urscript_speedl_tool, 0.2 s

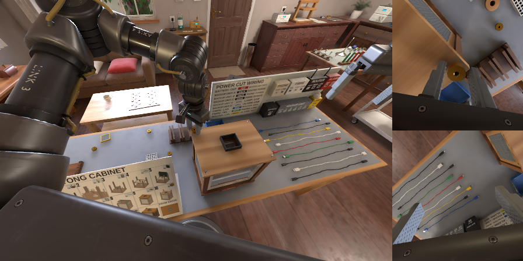R 449 222 309, 0 100 0, -98 0 21, 110. L -9 417 355, 0 100 0, -75 0 66, 35. Base. Head 12 50. Camera 1454, 0 77 64, 100 0 0

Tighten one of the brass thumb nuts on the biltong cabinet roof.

speedl(in_tool([0.000, 0.000, 0.000, 0.00, 0.00, 0.00]), a=5) # right
rq_move(0) # right
speedl(in_tool([-0.002, 0.001, 0.001, 0.00, 0.00, 1.52]), a=5) # left
rq_move(225) # left
set_base([0.000, 0.000, 0.00])
set_head([0.00, 0.00])
